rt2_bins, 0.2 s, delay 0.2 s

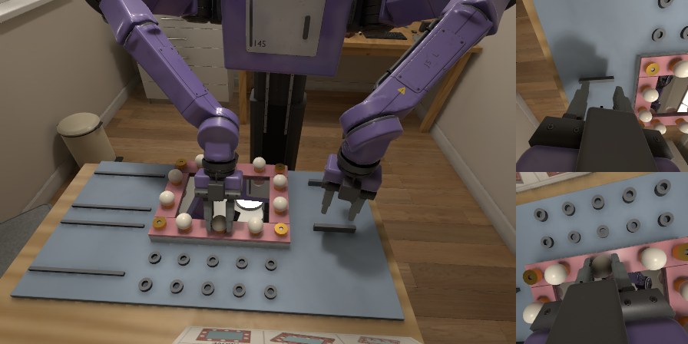R 574 -95 886, 41 3 -91, 7 -100 0, 34. L 548 156 949, 0 0 -100, -20 -98 0, 45. Base. Camera 920 18 1398, -71 -6 -70, -11 99 3

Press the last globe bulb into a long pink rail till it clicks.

0 128 128 128 128 128 128 184 128 128 128 128 128 128 134 128 128 128
